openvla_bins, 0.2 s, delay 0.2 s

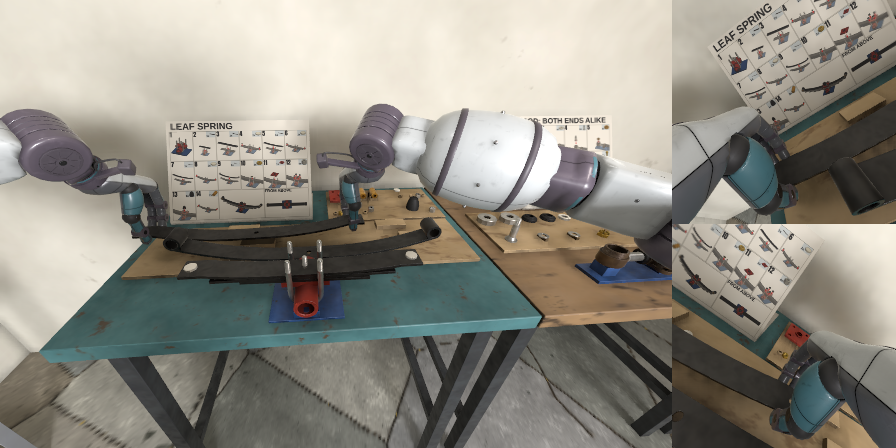R 38 -18 661, 0 86 51, -12 -51 85, 39, tips 21 26 153, 29 85 154, 5 85 154. L -433 10 610, 0 86 52, 12 51 -85, 39, tips 21 -26 153, 30 -85 154, 6 -85 154. Base. Head -4 31. Camera 401, 0 -86 -52

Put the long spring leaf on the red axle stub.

128 120 122 128 128 128 52 128 128 128 128 128 128 128 128 128 128 120 123 128 128 128 51 128 128 128 128 128 128 128 128 128 128 128 128 128 128
